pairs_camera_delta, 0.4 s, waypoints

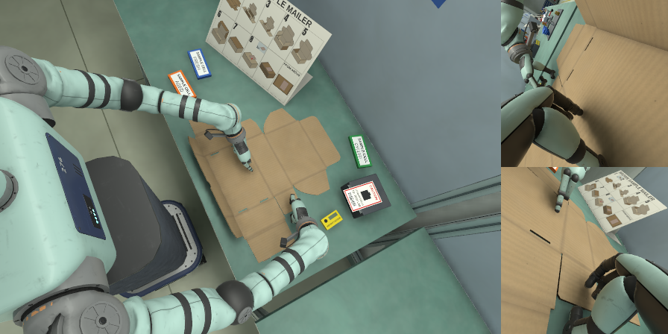R 139 144 999, -13 14 98, -3 -99 14, 18, tips 14 18 91, 14 60 91, 5 36 63. L -22 -24 1030, 7 23 97, -51 -83 24, 55, tips 10 8 104, 9 -82 106, 5 -38 53. Base. Camera 971, 12 -33 -94

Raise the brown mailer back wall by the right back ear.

R: position x=-4 y=-6 z=+9 rotation rx=-0.6 ry=+0.1 rz=+0.0 grip=+1 thumb thumb_x=+0 thumb_y=+0 thumb_z=+0 index index_x=+0 index_y=+0 index_z=+0 middle middle_x=+0 middle_y=+0 middle_z=+0 | L: position x=-2 y=+3 z=+13 rotation rx=-0.2 ry=-0.5 rz=+0.4 grip=-15 thumb thumb_x=+3 thumb_y=-11 thumb_z=+3 index index_x=+3 index_y=+8 index_z=+2 middle middle_x=+0 middle_y=+0 middle_z=+0 | base forward=+0 left=+0 turn_left=+0.0
